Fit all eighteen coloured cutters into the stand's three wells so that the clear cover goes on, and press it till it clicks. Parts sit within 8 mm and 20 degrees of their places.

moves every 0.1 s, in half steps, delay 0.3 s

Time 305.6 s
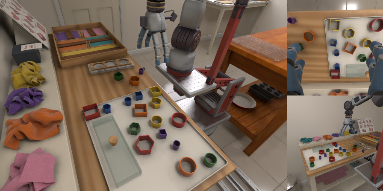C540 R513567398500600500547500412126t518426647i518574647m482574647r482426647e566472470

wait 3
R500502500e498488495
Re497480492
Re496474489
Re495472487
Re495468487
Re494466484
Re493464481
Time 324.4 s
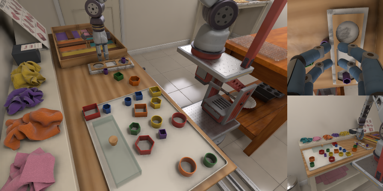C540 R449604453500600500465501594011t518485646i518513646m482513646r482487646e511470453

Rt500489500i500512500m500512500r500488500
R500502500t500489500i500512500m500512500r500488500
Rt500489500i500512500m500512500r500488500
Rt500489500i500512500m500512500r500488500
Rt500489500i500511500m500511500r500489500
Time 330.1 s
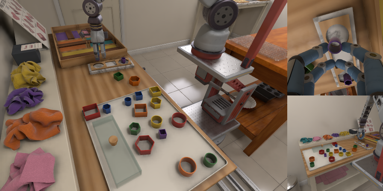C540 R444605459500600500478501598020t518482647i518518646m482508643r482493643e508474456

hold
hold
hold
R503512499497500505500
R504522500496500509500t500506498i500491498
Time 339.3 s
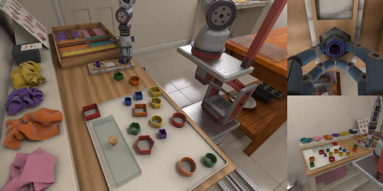C540 R479616474500600500462500593031t518477647i518524647m482509643r482491643e516467467

R501466498500498500500i500500499m500510502r500490502
R502458492500492500500
R501460478500482500500t500501499
R503474451500460500500t500501500
R504490420500438500500
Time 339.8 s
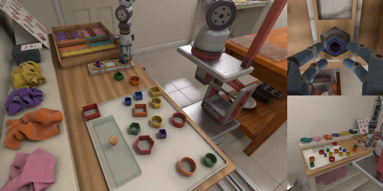C540 R479614474500600500462500593043t518471647i518529647m482524646r482476646e518464467

R506498397500420500500
R508500387500412500500
R510502383500408500500
R511500382498408499500
R511500382498408499500
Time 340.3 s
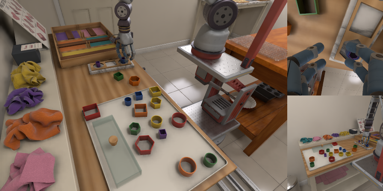C540 R480607462500600500432500574041t518472647i518528646m482527646r482473646e522460456

R510500383498408499500
R509500385498408499500
R509500385498408499500
R510500383500408500500
R508498383500408500500
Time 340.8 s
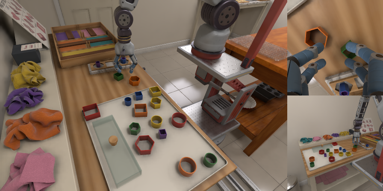C540 R482607431500600500400500498041t518472647i518528646m482527646r482473646e524460437

R508498389497410501500
R507500400498418499500
R505506423498438499500
R504508449498460499500
R502506477498480499500
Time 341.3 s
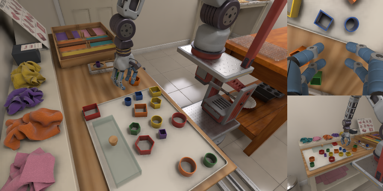C540 R485607397500600501442500419041t518472647i518528646m482527646r482473646e527462419

hold
hold
R500500500
Rt500499500i500501500m500502500r500498500
R496506500
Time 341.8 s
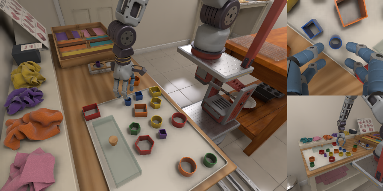C540 R486608385500600500472500404041t518472647i518528646m482527646r482473646e528465412

R493512501
R490520502
R493528501
R496538500
R498540499
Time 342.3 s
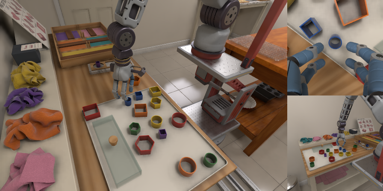C540 R485610385501600500472500404042t518471647i518529646m482529646r482471646e527466412

R498532499
R500520500t500502500i500499500m500499500r500502500
R500510500t500506500i500495500m500495500r500505500
R500506500t500509500i500492500m500492500r500508500
Rt500506500i500489500m500489500r500510500
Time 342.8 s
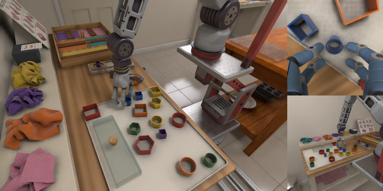C540 R484619385501600500472500404042t518471647i518529646m482529646r482471646e522472409

R500502500t500506500i500496500m500496500r500505500
Rt500501499i500501500m500495500r500505500
R499498502t500504498i500496498m500498499r500502499
R499484502t500507498i500489497m500493498r500507498
R499466502t500510497i500483495m500489496r500511496
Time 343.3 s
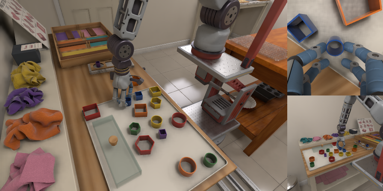C540 R484620385500600500472500404029t518478647i518523647m482520646r482480647e521473409

R497442505500506500500
R493428515500514500500t500511496m500493497r500507497
R480438537500536500500m500497499r500503499
R466462559500558500500
R454484580500574500500
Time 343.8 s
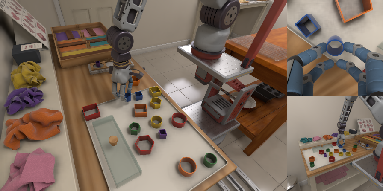C540 R484611386500600500469500405027t518479647i518522646m482509643r482491643e524469411

R450494589502584501500
R445500594501590498500
R445500594500590500500
R445500594502590501500
R448500593502590501500
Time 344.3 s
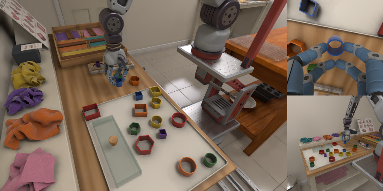C540 R473603405500600500420500440027t518479647i518522646m482508642r482493642e524463424

R450502594500590500500
R450502594500590500500
R447500595502588501500
R449500595502588501500
R449502595500590500500
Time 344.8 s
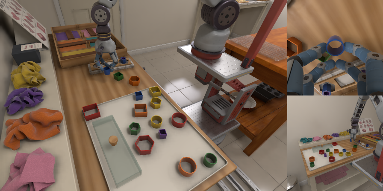C540 R459604429500600499402500519027t518479647i518522646m482508642r482493642e517466438

R452502590500586500500
R460502576502572501500
R471502557502554501500
R482510534500532500500
R491516514500514500500
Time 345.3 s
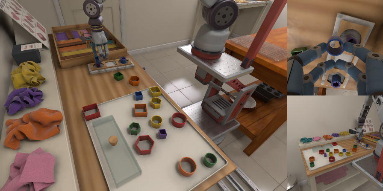C540 R447604452500600499439501579027t518479647i518522646m482508642r482493642e510471452

R497512501
R500504500
hold
hold
R503508499
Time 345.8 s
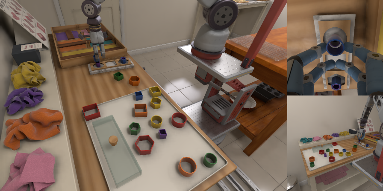C540 R443606460500600500463501593027t518479647i518522646m482508642r482493642e507475457

R504516500
R504518500
R502514501
R500508500
hold
hold
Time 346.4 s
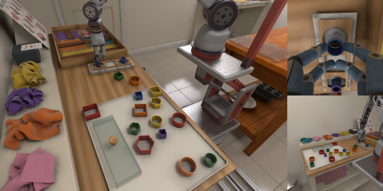C540 R443609460500600500463500593027t518479647i518522646m482508642r482493642e507476457

R500512500
R502522501t500508498i500488497
R502528501t500503499i500496499
R500526500t500499500i500501500m500501500r500499500
R500520500
R500512500t500499500m500502500r500498500
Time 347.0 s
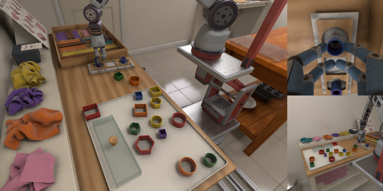C540 R443612460500600500463500593027t518479647i518522646m482508642r482493642e505478457

R500506500t500499500i500501500
Rt500497500i500503500m500504501r500496501
Rt500493500i500507500m500511502r500489502
R500496500t500499500i500501500m500510503r500490503
R500482500t500498500i500503500m500512503r500488503
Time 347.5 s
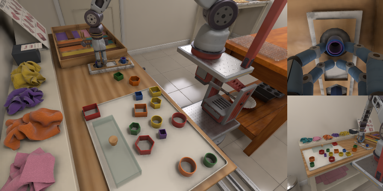C540 R444616460500600500463500593031t518477647i518524647m482509642r482491642e503481457

R501466498t500496500i500504500m500512502r500488502
R509458491t500494500i500506500m500511501r500489501
R518460480t500496500i500504500r500492501
R541474455i500501500
R562490429i500499500
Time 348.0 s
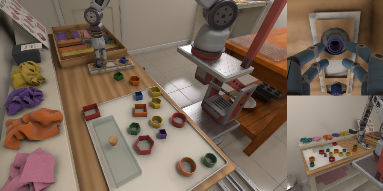C540 R444613460500600500463500593041t518472647i518529647m482523646r482477646e505478457

R577498410
R584500405m500501501
R588498402
R588498400m500501500
R587500399
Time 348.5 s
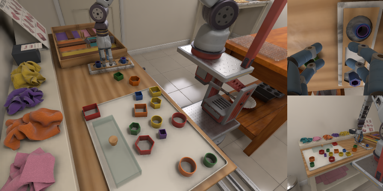C540 R456607446500600500463500593048t518468647i518532647m482530646r482469647e512469449

R588502400
R589500398
R589500398
R589498398
R588496400
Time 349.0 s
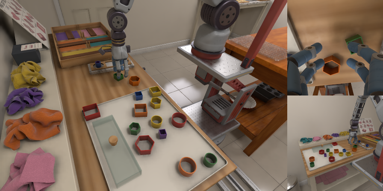C540 R479607420500600500463500593048t518468647i518532647m482532646r482469647e523462433

R588496400498502499500
R588500400
R588502400
R588502400
R588500397
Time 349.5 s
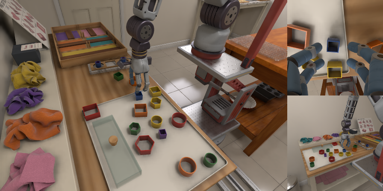C540 R503607393499600500463500593048t518468647i518532647m482532646r482469647e536458415

R588500397
R588502397
R588502397
R589500398
R587500399
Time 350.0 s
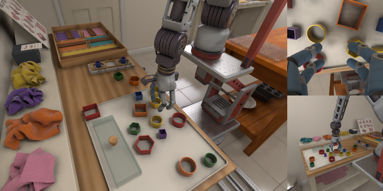C540 R526607366499600500464500593048t518468647i518532647m482532646r482469647e551459398

R587500399
R587500399
R586500401
R580502409
R561504431
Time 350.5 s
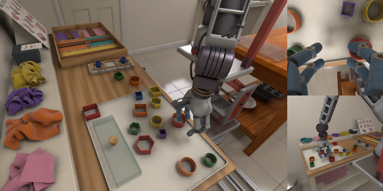C540 R549607339499600500464500593048t518468647i518532647m482532646r482469647e566463384

R538508456
R516506479
hold
hold
hold
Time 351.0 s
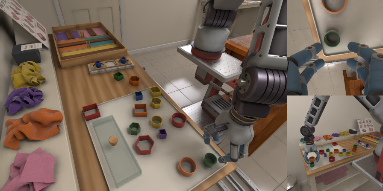C540 R567608319500600500464500593048t518468647i518532647m482532646r482469647e577470375

R497514501t500499500i500501500m500501500r500498500
R496530500
R496542500
R498544499m500501500
R498536499
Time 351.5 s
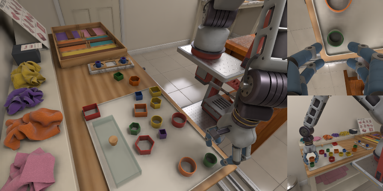C540 R568608318500600499464501593048t518468647i518532647m482532646r482469647e577471374

R500524500t500502500i500498500m500498500r500502500
R500510500500502500500t500506500i500494500m500495500r500506500
R500506500t500509500i500491500m500491500r500509500
Rt500511500i500489500m500489500r500511500
R500502500t500506500i500493500m500489500r500506500
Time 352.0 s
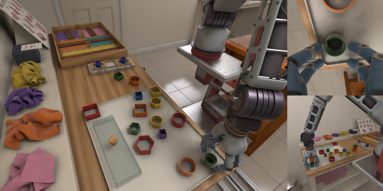C540 R567619318500600499464500593049t518468647i518532647m482533646r482468647e576477369

Rt500500499i500500499m500495500r500506499
R500498500t500503499i500497499r500502500
R500484500t500508498i500491498m500497499r500506498
R499464502t500512497i500486496m500492497r500510497
R494438508t500513497i500482495m500488496r500512496
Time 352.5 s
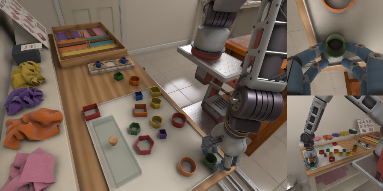C540 R567619318500600500465500594036t518475648i518527648m482519646r482479647e576477369

R483424517m500491497
R464438540t500511496
R442464563t500511496m500499499
R426486583
R417494594
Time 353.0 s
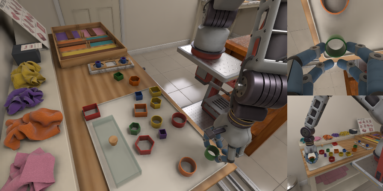C540 R566610319500600499464500593034t518477647i518527647m482511643r482490643e576469375

R414500599502498501500
R413500601
R413500601
R413500601
R414502599
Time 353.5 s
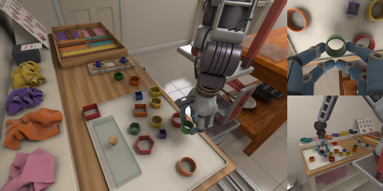C540 R547603341500600500464501593034t518477647i518527647m482508642r482493643e565460388

R414502599
R414500599
R414500599
R412500598
R414500599
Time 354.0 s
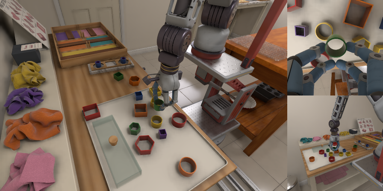C540 R526603365500600500464500593034t518477647i518527647m482509642r482493643e550457402

R414500599
R414500599
R414500599
R413500601
R412502598
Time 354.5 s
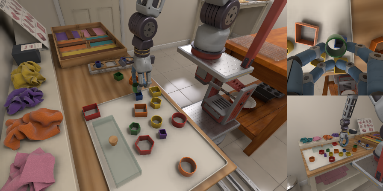C540 R503603391500600500464501593034t518477647i518527647m482509642r482493643e537456418

R412502598
R413500596
R413498596
R413500596500498500500
R413502596
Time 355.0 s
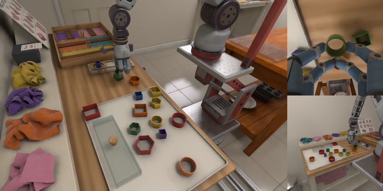C540 R478603420500600500464500593034t518477647i518527647m482509642r482493643e525460434

R415502597
R417500594
R430500580
R445502561
R468510536
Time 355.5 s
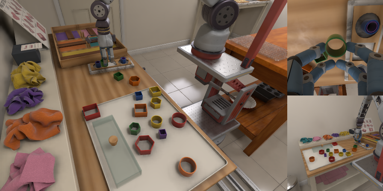C540 R455603446501600499463501593034t518477647i518527647m482509642r482493643e514467449

R487518514
R497512501
R500504500
hold
hold
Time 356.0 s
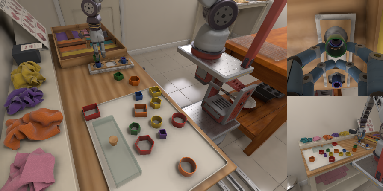C540 R443605460501600499463501593034t518477647i518527647m482509642r482493643e508474457

R502508501
R504516502
R504518502
R502514501
hold
hold
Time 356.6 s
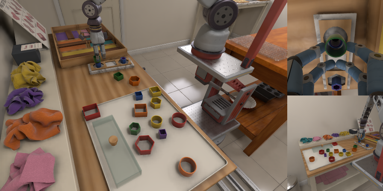C540 R443607460500600500463500593034t518477647i518527647m482509642r482493643e507475457

hold
R500512500
R500522500
R501528498
R501526498t500508498i500486497
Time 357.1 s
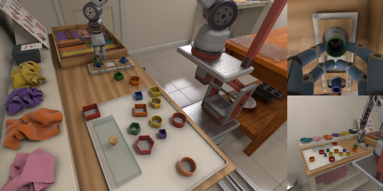C540 R443609460500600500463500593034t518477647i518527647m482509642r482493643e506476457

R500522500t500503499i500495499
R499514502t500499500i500501500
Rm500501500r500499500
R500504500i500501500m500502500r500498500
R502502501t500499500i500501500
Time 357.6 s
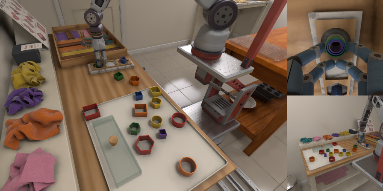C540 R444616460500600500463500593035t518476647i518527647m482509642r482493643e504480457

R502498501t500497500i500503500m500504501r500496501
R500496500t500493499i500506499m500511502r500489502
R500494500t500492499i500508499m500518503r500481503
R500482500t500495500i500505500m500517503r500482503
R503466499t500499500i500501500m500512502r500487502
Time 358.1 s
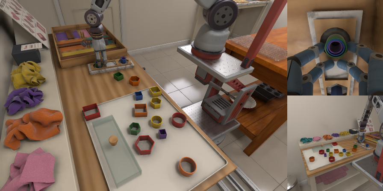C540 R444616460500600500463500593041t518473647i518530647m482512643r482490643e503480457

R509452491499496506500i500498500r500493501
R515448478497492512500t500502500i500498500m500499501r500502501
R527464462492488518500t500505500i500495500m500496501r500504500
R535488452486484525500i500495500r500505500
R540498448486484526500t500505500i500495500m500497500
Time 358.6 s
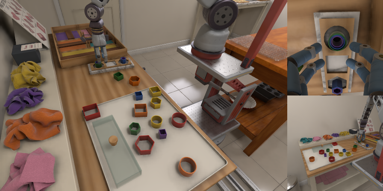C540 R445608459497600499461500592051t518468646i518535647m482530646r482470646e507475457

R536498455487486523500i500495500
R528498464490488517500t500501500i500498500m500498500r500502500
R522500471491490514500t500504499i500493498m500492498r500507498
R520502472490490513500t500501500i500497500m500499500r500499500
R522500473490490513500m500502500r500498500
